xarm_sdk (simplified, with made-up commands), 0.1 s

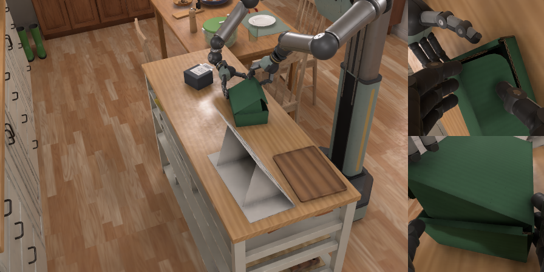R 534 -113 72, -16 94 -31, 97 9 -22, 124, tips 0 -70 145, 23 69 146, 0 72 145, -23 72 145. L 465 -48 141, 40 -42 -81, -57 58 -58, 42, tips 0 32 144, 23 -24 144, 0 -28 146, -23 -28 146. Base. Camera 1268 1581 1259, -23 -74 -63, -93 35 -7
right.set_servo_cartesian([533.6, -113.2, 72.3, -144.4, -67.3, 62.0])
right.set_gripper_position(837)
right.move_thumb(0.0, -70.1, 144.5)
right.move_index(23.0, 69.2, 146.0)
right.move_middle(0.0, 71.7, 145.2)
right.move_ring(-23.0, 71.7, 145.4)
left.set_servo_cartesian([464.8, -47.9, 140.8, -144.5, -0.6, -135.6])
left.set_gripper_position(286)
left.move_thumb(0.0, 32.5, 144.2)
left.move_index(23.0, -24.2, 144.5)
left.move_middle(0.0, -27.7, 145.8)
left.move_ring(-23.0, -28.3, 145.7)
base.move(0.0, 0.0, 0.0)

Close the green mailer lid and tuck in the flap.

right.set_servo_cartesian([528.3, -112.3, 72.1, -143.5, -67.2, 61.7])
right.set_gripper_position(729)
right.move_thumb(0.0, -69.6, 144.3)
right.move_index(23.0, 65.2, 147.0)
right.move_middle(0.0, 61.3, 147.9)
right.move_ring(-23.0, 57.7, 149.4)
left.set_servo_cartesian([461.9, -44.9, 126.8, -138.0, -0.3, -134.7])
left.set_gripper_position(258)
left.move_thumb(0.0, 28.6, 143.5)
left.move_index(23.0, -27.4, 146.0)
left.move_middle(0.0, -27.3, 145.7)
left.move_ring(-23.0, -27.7, 145.4)
base.move(-0.1, 0.0, 0.0)
